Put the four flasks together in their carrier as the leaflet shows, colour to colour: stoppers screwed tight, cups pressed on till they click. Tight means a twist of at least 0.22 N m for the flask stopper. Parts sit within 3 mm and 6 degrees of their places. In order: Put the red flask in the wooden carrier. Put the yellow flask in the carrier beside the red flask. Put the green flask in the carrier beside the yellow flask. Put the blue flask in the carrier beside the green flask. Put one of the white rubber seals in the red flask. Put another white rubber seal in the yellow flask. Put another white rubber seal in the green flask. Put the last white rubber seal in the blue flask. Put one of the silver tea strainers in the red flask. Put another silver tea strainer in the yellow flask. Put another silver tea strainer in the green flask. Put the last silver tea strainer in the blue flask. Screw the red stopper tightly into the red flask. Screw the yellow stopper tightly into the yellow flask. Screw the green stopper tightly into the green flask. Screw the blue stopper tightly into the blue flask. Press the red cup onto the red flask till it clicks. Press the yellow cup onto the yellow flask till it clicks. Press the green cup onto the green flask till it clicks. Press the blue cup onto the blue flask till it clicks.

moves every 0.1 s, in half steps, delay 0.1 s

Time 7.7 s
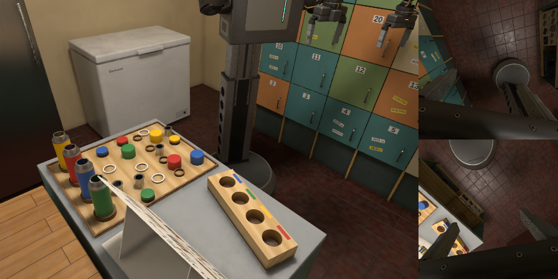C535 R615575530500600500595500532110e554496533 L701585566500600500405500468110e695487627

R498500498 B495499562
L498500498 B495499557
B496499552
B496499546
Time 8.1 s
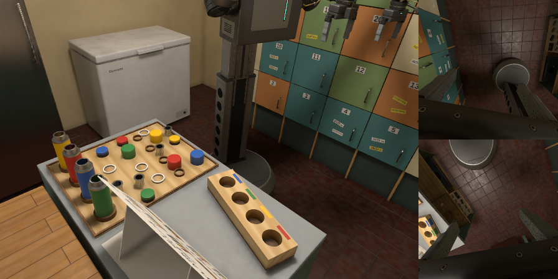C535 R630575543500600500588500548110e569496535 L709585594500600500412500452110e693487652

L498498498 B497500541
R498500498 B497500536
B497500531
R498500498 B498500524
